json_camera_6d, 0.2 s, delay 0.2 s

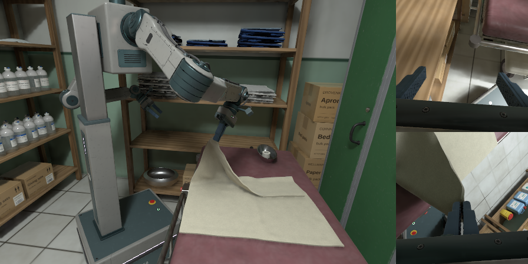R 78 26 883, -42 90 -8, -47 -29 -83, 4. L -261 -119 1420, 71 67 22, -1 33 -94, 110. Camera 1199, 2 -94 -33
{"right": {"position": [0.078, 0.026, 0.883], "rotation": [0.776, 0.317, -0.546, -0.467, -0.293, -0.834], "gripper": 0.004}, "left": {"position": [-0.261, -0.119, 1.420], "rotation": [0.702, -0.669, -0.243, -0.015, 0.328, -0.945], "gripper": 0.110}}

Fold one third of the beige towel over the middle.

{"right": {"position": [0.078, 0.026, 0.883], "rotation": [0.777, 0.317, -0.544, -0.465, -0.294, -0.835], "gripper": 0.000}, "left": {"position": [-0.261, -0.120, 1.420], "rotation": [0.702, -0.670, -0.243, -0.015, 0.327, -0.945], "gripper": 0.110}}
